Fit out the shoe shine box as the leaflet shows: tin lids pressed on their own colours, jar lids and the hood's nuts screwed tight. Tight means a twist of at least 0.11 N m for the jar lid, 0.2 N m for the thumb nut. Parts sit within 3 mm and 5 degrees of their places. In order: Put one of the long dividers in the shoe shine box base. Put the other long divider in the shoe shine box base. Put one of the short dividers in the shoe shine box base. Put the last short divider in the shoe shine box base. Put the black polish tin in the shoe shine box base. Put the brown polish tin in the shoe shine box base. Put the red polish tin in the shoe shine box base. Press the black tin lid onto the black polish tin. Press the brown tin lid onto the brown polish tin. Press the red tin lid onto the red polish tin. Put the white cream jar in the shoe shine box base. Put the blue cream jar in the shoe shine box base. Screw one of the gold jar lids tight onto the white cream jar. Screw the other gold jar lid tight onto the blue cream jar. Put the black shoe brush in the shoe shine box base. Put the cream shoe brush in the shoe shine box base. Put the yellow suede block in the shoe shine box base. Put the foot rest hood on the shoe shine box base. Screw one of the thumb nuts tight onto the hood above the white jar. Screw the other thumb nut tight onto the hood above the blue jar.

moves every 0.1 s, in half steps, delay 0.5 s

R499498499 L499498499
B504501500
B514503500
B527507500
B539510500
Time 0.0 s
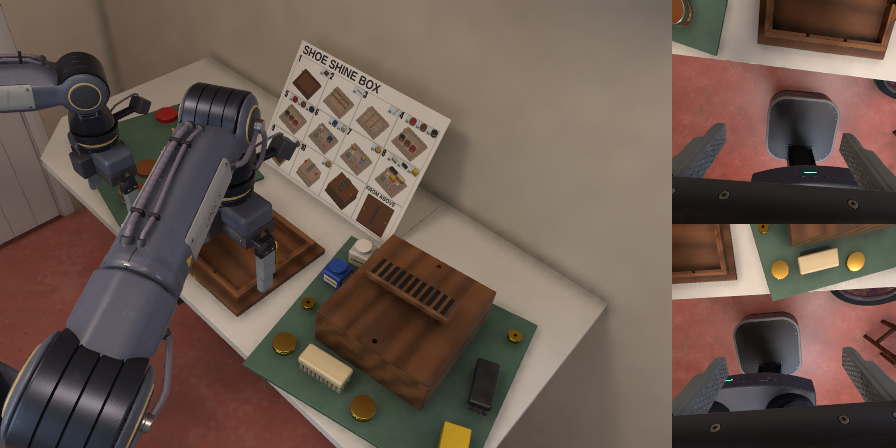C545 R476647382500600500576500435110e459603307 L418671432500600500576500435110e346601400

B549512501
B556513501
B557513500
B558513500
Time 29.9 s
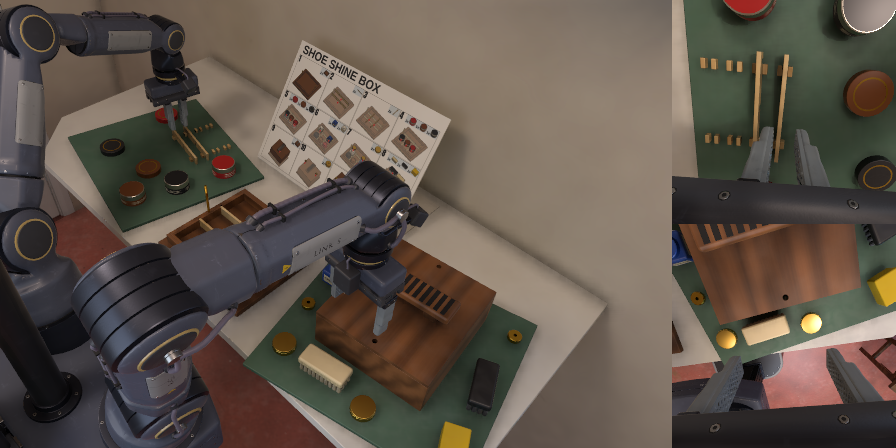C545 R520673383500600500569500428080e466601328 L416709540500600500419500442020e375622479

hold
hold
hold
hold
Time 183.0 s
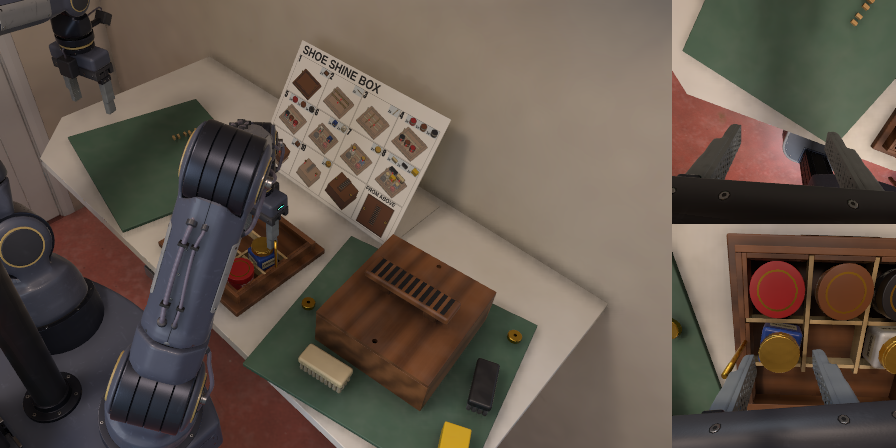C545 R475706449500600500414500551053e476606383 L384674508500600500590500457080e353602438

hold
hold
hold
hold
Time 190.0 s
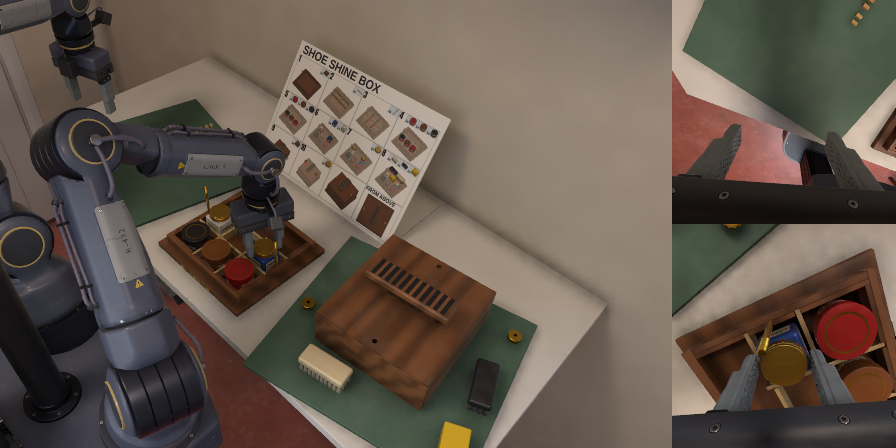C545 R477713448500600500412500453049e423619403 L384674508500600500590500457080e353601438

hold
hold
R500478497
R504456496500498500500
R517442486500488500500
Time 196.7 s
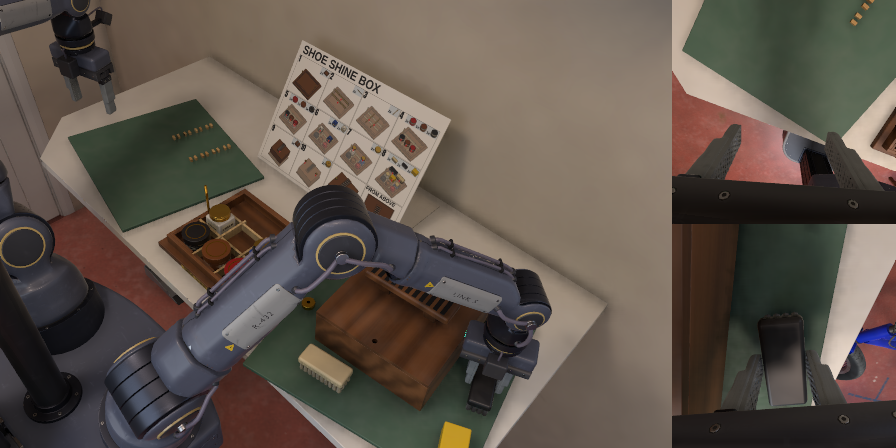C545 R578718381500600500594500466039e508623376 L384674508500600500590500457080e353602438

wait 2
R496482501
R496462504
R491438503
R487420501500498500500
R483406508500494500500e465466492
R476400518500492500500e460466494
R468406531500490500500
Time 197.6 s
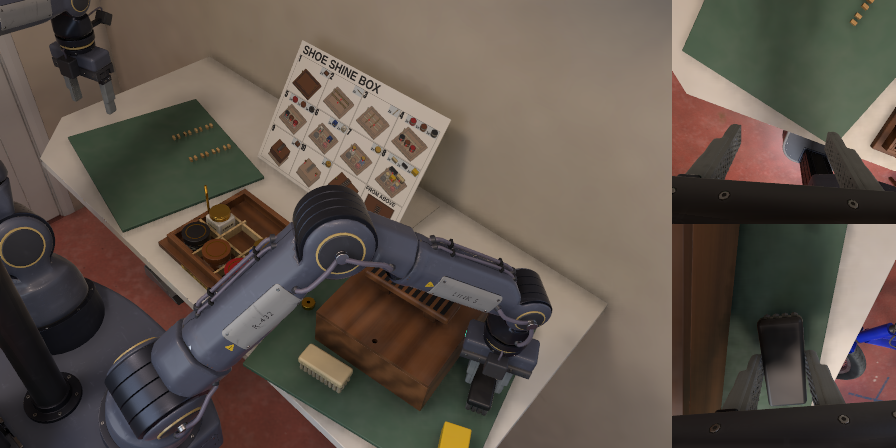C545 R577717381500600500594500467039e508623376 L384674508500600500590500457080e353602438

R460412539500488500500
R447426549500484500500
R436444557500480500500
R426472564499478501500
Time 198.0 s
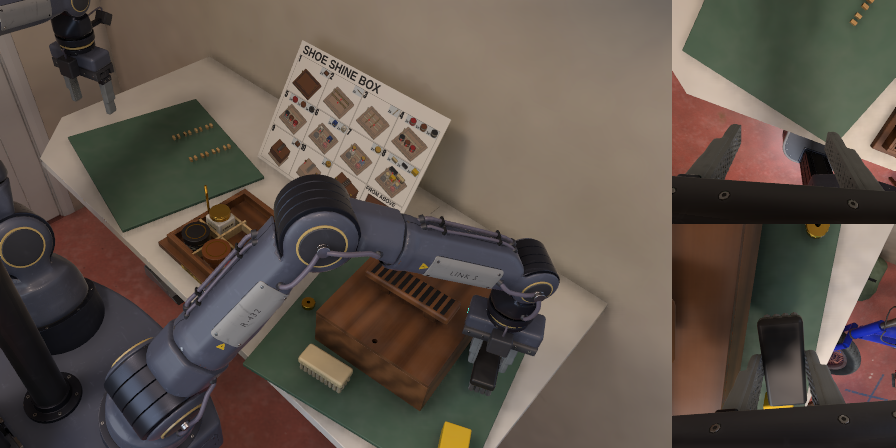C545 R575700383500600500595500468039e501616373 L384674508500600500590500457080e353601438

R421494571499476501500
R418502574501476501500
R418502571501476501500e465486504
R416502568500476500500
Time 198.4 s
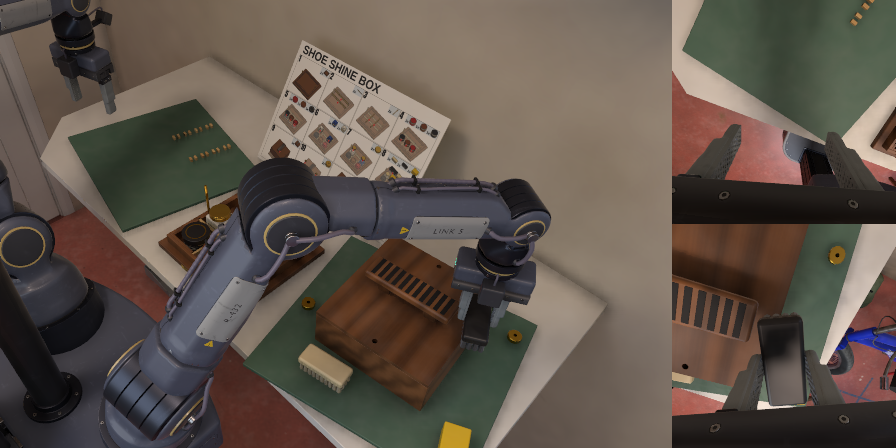C545 R567681391501600500597499478039e492609370 L384674508500600500590500457080e353601438

R416504568500476500500
R418504568500476500500
R420506570501476501500
R421510565501476501500
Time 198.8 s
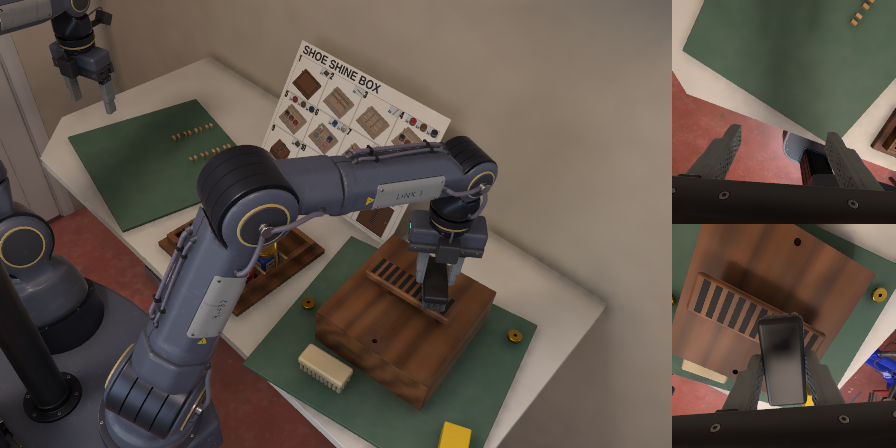C545 R550678407501600500600499495039e483604369 L384674508500600500590500457080e353601438

R421514560500476500500
R423516558500476500500e476502529
R417520564500476500500
R420518567501478501500
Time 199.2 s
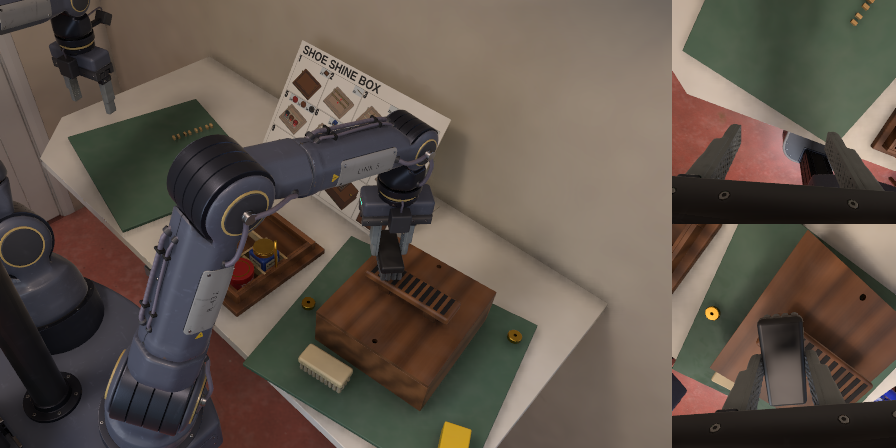C545 R532679422501600500599499513039e476602370 L384674508500600500590500457080e353601438

R421516568501478501500
R421516568500476500500
R421520565500476500500
R420526567501476501500
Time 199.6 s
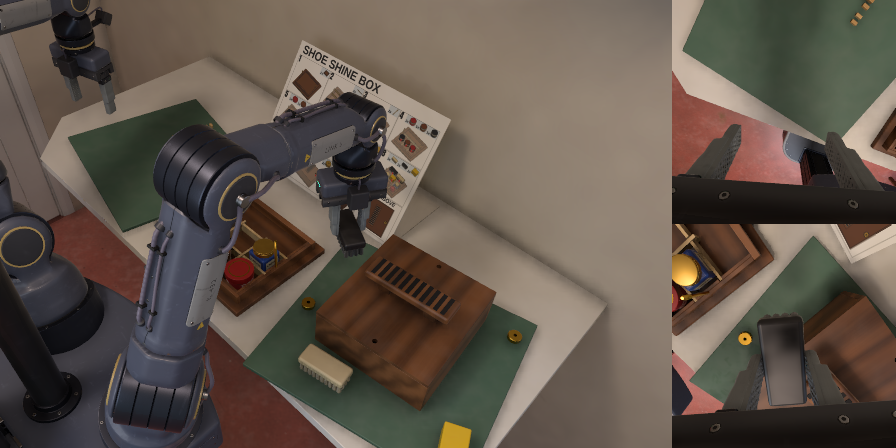C545 R512683438501600500594499534039e470602377 L384674508500600500590500457080e353601438

R424530565501478501500e471522556
R423534564500478500500
R424538560500478500500
R433544551501480501500
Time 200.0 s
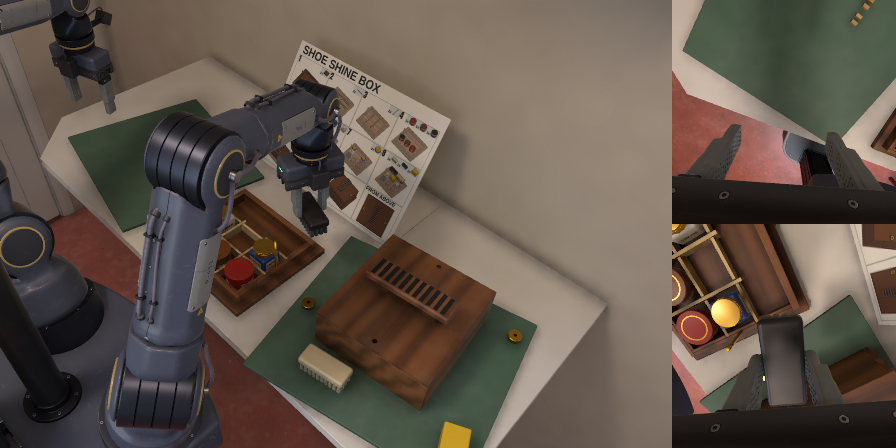C545 R495687454501600499587500550039e466605386 L384674508500600500590500457080e353601438

R447548543503484500500
R460548533503488500500
R473546526501490501500
R487544513
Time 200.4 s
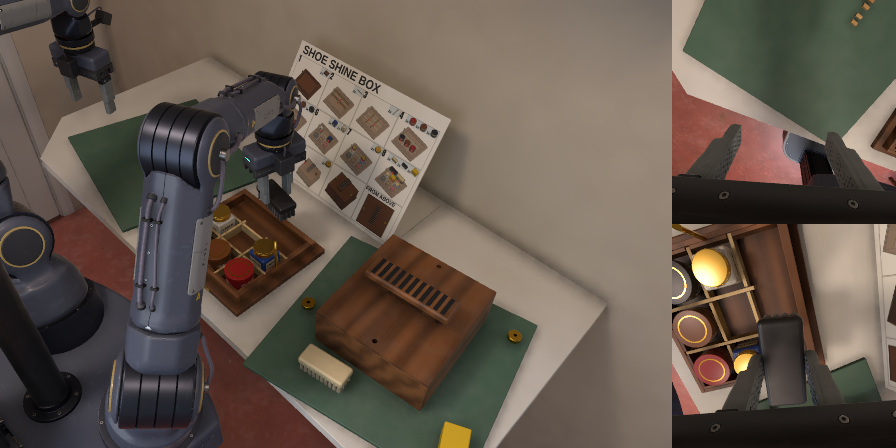C545 R479693467501600499578500562039e461609396 L384674508500600500590500457080e353601438

R496542504500498500500
R499530499
R501518499
R501510499
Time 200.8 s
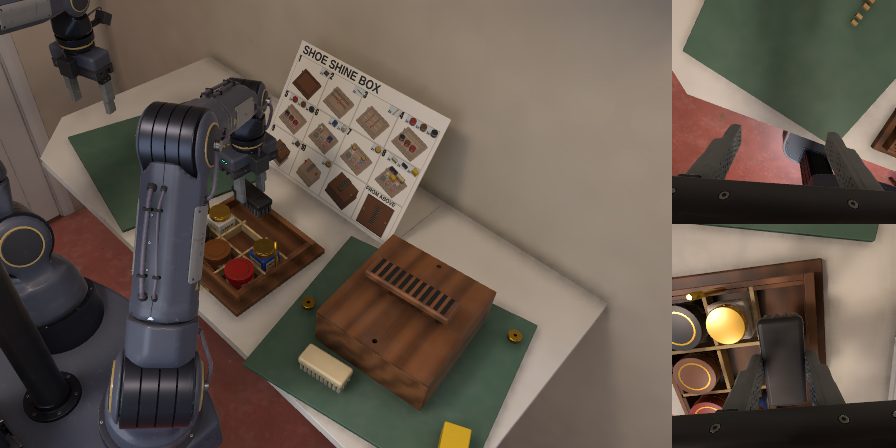C545 R467704477501600500569500572039e456615406 L384674508500600500590500457080e353601438

hold
hold
hold
hold
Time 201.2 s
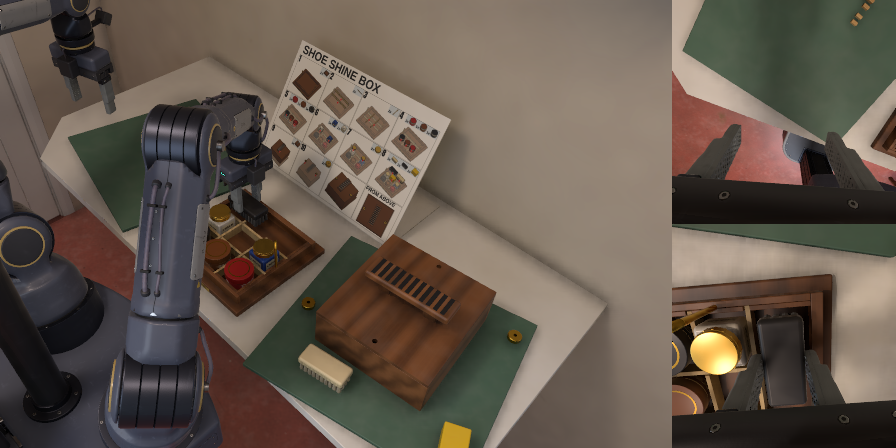C545 R465713480500600499567500574039e456619410 L384674508500600500590500457080e353601438

R501498496
R503498494
hold
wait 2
R501500496
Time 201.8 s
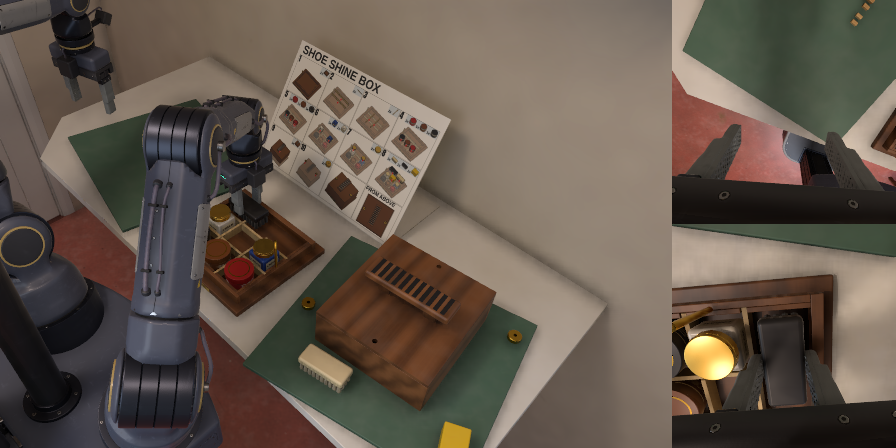C545 R465715480500600499567500574039e456620411 L384674508500600500590500457080e353601438

R503504497501498499500
R504508499
R503508497501500501514
R500504497501500501508
R500500497
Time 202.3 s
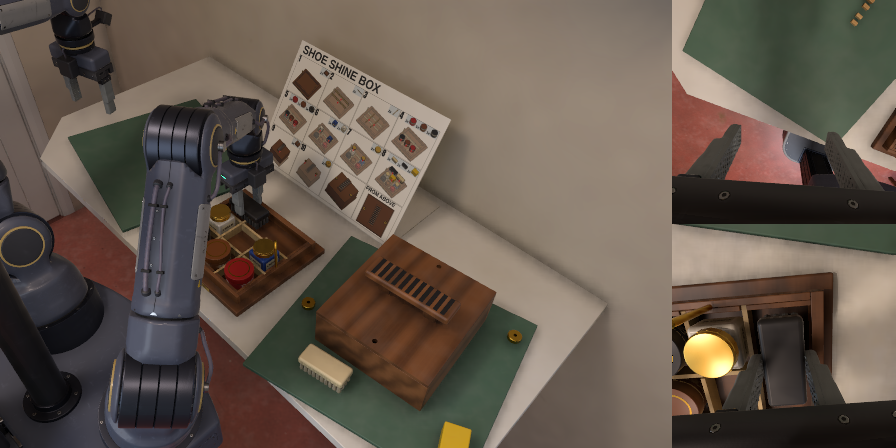C545 R466715479500600499567500574039e457619411 L384674508500600500590500457080e353601438

hold
hold
hold
hold
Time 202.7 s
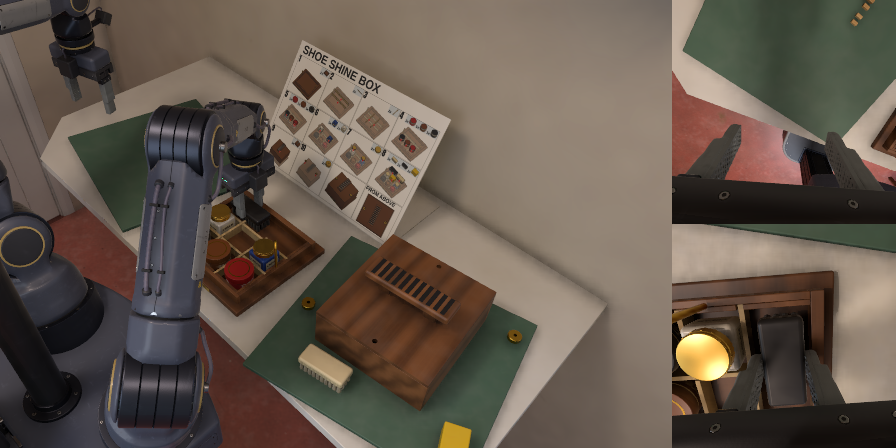C545 R466716479500600500567500574039e457620411 L384674508500600500590500457080e353601438

hold
R500498497500500500460
R500498497500500500460
R500498497500500500490
R500498497500500500490
R500498497500500500490
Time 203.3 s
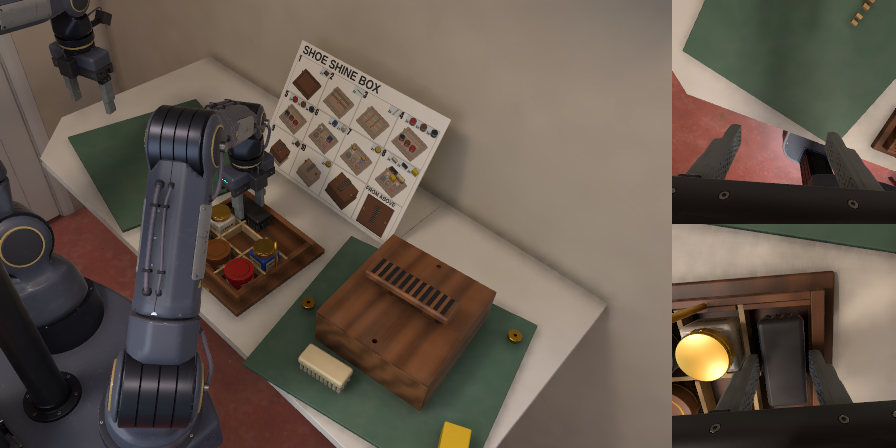C545 R466717479500600500567500574047e457620411 L384674508500600500590500457080e353601438

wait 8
R500496497
R500492497
R497494500
R496498501500502500500
R497502500
R500504500500500500514
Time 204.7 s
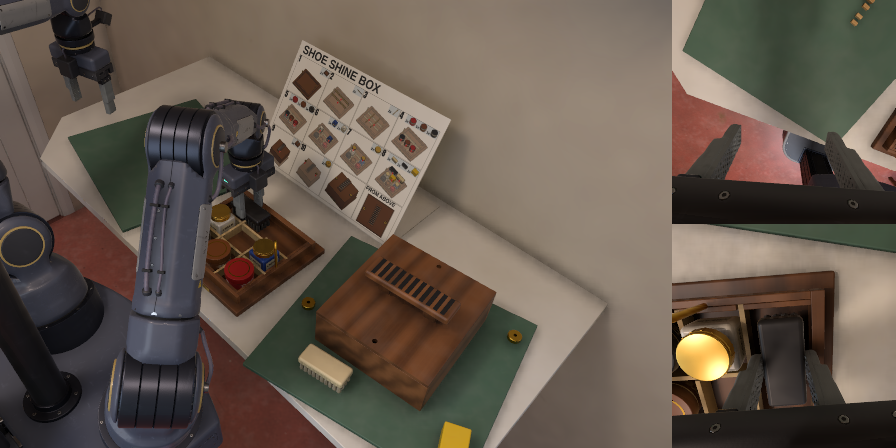C545 R466716479500600500567500574039e457620411 L384674508500600500590500457080e353601438

R501502499500500500508
hold
hold
hold
